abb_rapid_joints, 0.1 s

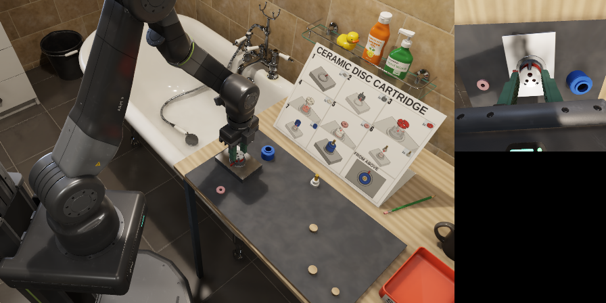R joints -46 43 98 0 40 -91, 415 279 69, 0 0 -100, 67 74 0, 33. Torso joints 491. Base. Camera 428 -449 903, -4 66 -75, 100 7 0
MoveAbsJ [-46.4,42.6,97.7,0.2,39.8,-91.4], vmax, fine, tool0;
g_MoveTo 33.2;
Set_torso [491.2];
Set_base [0.0,0.0,0.0];

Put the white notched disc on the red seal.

MoveAbsJ [-46.4,42.9,97.5,0.2,39.7,-91.4], vmax, fine, tool0;
g_MoveTo 29.4;
